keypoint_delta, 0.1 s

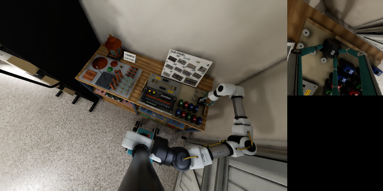R 584 913 298, 0 100 0, -39 0 -92, 51, tips 0 -56 200, 17 10 199, -17 10 200. Base. Camera 986, -1 93 37, 100 1 0

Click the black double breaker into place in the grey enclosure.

R501503500498499497501499505t500500500i500500500m500500500 B500500500
